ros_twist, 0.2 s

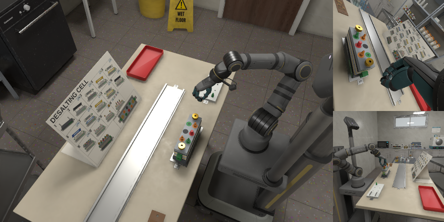R 339 39 161, 0 0 -100, 85 52 0, 6, tips 13 30 104, 20 48 105, 5 49 105. Base. Camera 189 754 1033, 24 -54 -80, -92 -40 0

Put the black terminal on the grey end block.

twist: {linear: {x: 0.023, y: 0.244, z: -0.001}, angular: {x: 0.00, y: 0.00, z: 0.45}}
gripper: {position: 0.000}
thumb: {thumb_x: 0.000, thumb_y: 0.000, thumb_z: 0.000}
index: {index_x: 0.000, index_y: 0.000, index_z: 0.000}
middle: {middle_x: 0.000, middle_y: 0.000, middle_z: 0.000}
cmd_vel: {linear: {x: 0.000, y: 0.000}, angular: {z: 0.00}}
